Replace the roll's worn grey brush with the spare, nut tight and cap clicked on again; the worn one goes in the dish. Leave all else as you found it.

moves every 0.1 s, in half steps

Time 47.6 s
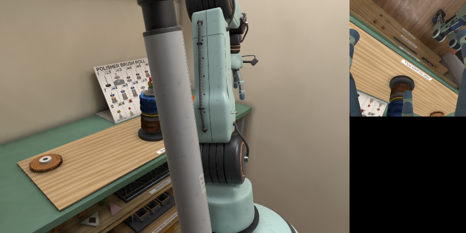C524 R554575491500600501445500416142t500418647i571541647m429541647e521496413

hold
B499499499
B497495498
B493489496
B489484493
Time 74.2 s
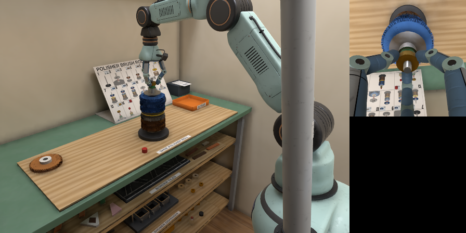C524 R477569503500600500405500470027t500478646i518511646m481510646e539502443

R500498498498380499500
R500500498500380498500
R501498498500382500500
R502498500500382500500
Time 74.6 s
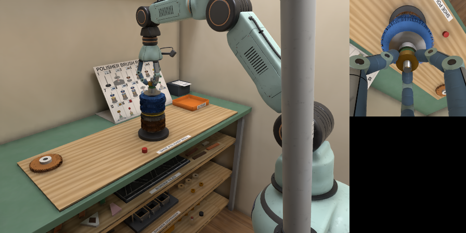C524 R477569503500600500453500412027t500477646i519510646m481510646e539503443

R502498500500382500500
R500498500500388500500
R500500500500402500500t500515493i483489490m518491490
R500500500500440500500
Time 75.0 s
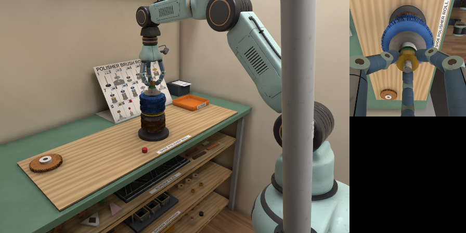C524 R477569503500600500533500405027t500478646i519510646m482511646e539503443

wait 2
R502498500500500500500
hold
Rt500511495i486492493m513493493
R500498500500504500500t500504498i495497498m505497498
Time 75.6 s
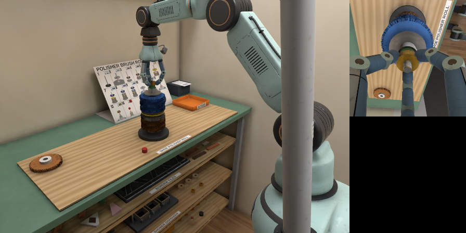C524 R477569503500600500542500409027t500477646i519510646m482510646e539503443

R500500500500514500500t500499500i501500500m499501500
R500500500500548500500t500497500i503502500m498502500
R500500500500584500500t500496500i503502500m497502500
R500500500500604500500
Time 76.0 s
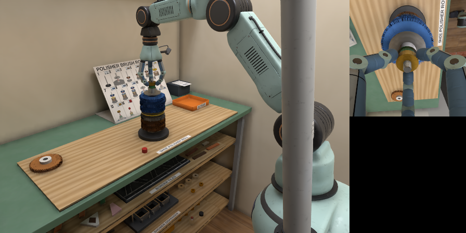C524 R477569503500600500517500402033t500475646i521511646m480513646e539503443

R500500500500612500500t500499500i502502500m498501500
R500500500500614500500m498501500
R500500500500614500500
R500500500502614500500t500499500i501501500
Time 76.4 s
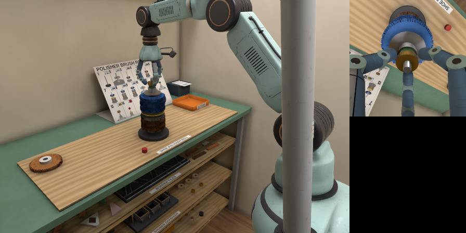C524 R477569503500600500439500421037t500473646i524513646m477514646e539503443

R500500500502614500500m499500500
R500500500500614500500
R500500500500614500500
R500500500500614500500
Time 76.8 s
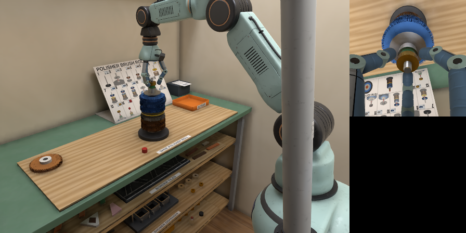C524 R477569503500600500400500505039t500472646i524514647m476514646e539503443

R498500500500616502500
R500500500502614501500
R500500500500614500500
R500500500500612500500
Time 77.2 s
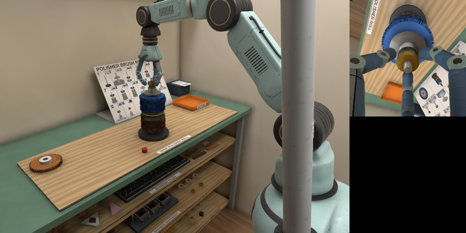C524 R477569503500600500439500579039t500472646i524514647m476514646e539503443

R500500502500614500500
R500500500500614500500
R500500500500616500500
R500500500502616500500
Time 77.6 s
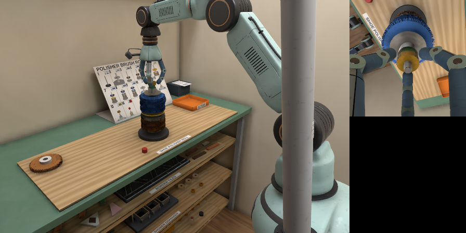C524 R477569503500600500520500598039t500472646i524514647m476514646e539503444

R500500500502614500500
R500500500500614500500
R500500500500614500500
R498500500502614500500
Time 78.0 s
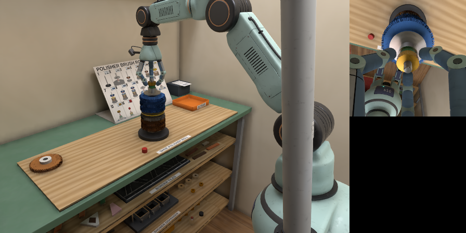C524 R477569504500600500587500549039t500472646i524514647m476514646e539503444

R498500500502612500500
R500500500500608502500
R500500500500596502500
R500500500500560500500
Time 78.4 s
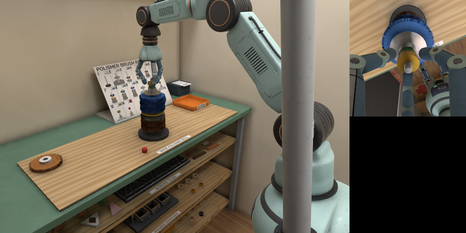C524 R477569504499600500596501472039t500472646i524514647m476514646e539503443

R500500500500522498500
hold
hold
Rt500504500i496498500m504498500
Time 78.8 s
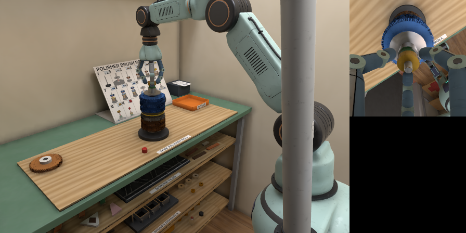C524 R477569504500600500593500463039t500472646i524514647m476514646e539503444

hold
Rt500504500i496498500m504498500
Rt500504500i496498500m504498500
Rt500504500i499500500m504498500
Rt500499500i498499499m501499499
Rt500505498i491495496m508495496
Rt500510496i485492493m513492493
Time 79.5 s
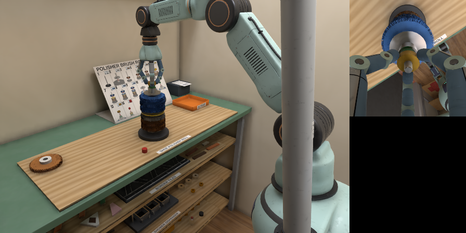C524 R477569504500600500593500463030t500477646i520512647m481511646e539503444

R500500500500494500500t500510496
R500498500500458500500i487492494
R500498500500420500500
R500498498500398500500t500510496m514493494
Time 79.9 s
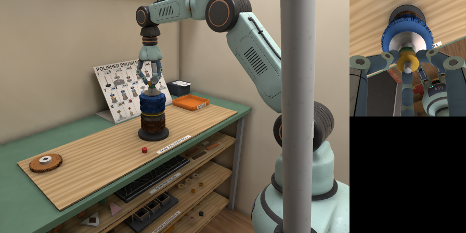C524 R477569504500600500600500493028t500478646i519512646m481510646e539503444

R500498500500388500500t500511495i485490492m516493492
R500498500498384500500t500513494i483488491m518492491
R500498500498384500500i483488490m519491491
R500498500500384500500t500513494
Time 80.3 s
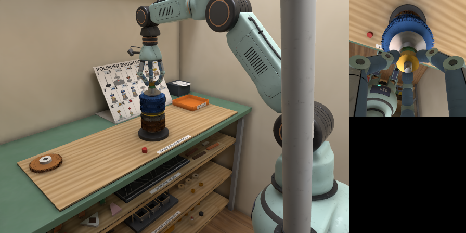C524 R477569504500600500571500570027t500478646i519511646m481510646e539503444

R500498500500384500500
R498498500498384500500
R498498500498384500500
R500498500500384500500
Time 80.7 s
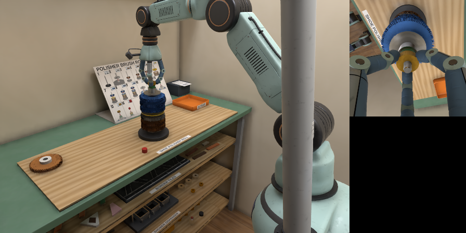C524 R477569504500600500493500600027t500478646i518511646m481510646e539503443

R500498500500384500500
R498498500498384500500
R498498500498384500500
R500498500500382500500i484488491m519493491
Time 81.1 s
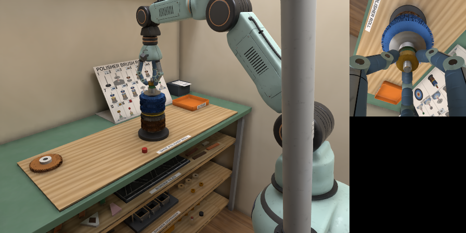C524 R477569504500600500419500558027t500478646i519511646m481510646e539503444

R500498498500384500500
R500498498500384500500
R500500500500384500500
R500498498500384498500
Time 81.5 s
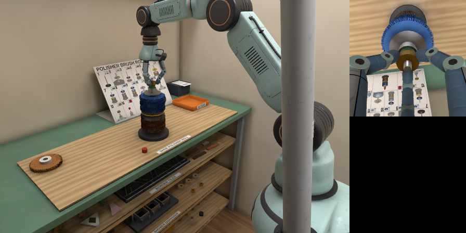C524 R477569504500600500401500487027t500478646i519510646m482510646e539503443

R500498498500384498500
R500500500498382500500
R500498500498384500500
R500498500500384500500
